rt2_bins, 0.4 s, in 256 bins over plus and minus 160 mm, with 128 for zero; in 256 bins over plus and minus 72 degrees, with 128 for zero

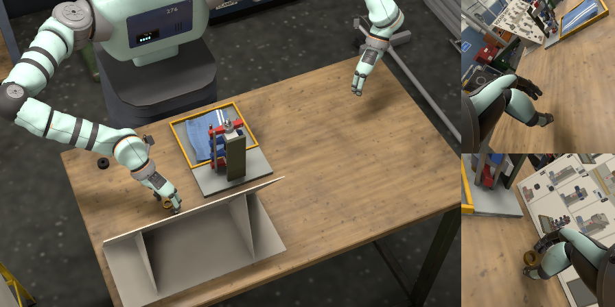R 524 -154 16, -1 0 -100, 86 50 0, 39, tips 12 14 105, 18 65 105, 3 66 105. L 433 460 103, 0 0 -100, -64 77 0, 40, tips 13 -13 104, 18 -65 105, 3 -66 105. Base. Camera 1533 -394 1549, -56 24 -79, 40 92 -1

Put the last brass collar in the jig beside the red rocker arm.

0 128 128 125 128 128 128 138 128 131 128 128 126 128 128 126 128 128 128 128 128 128 128 127 128 128 128 128 128 128 128 128 128 128 128 128
